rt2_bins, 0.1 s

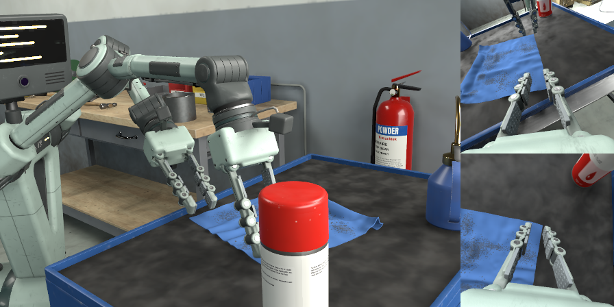R 639 -603 37, 20 -36 -91, -87 -50 0, 27. L 538 -426 35, 40 -75 -53, -88 -47 0, 27. Camera 576 -1196 331, 3 96 -27, 100 -4 -6

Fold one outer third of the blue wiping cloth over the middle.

0 129 128 126 128 128 128 196 128 128 126 128 128 128 195
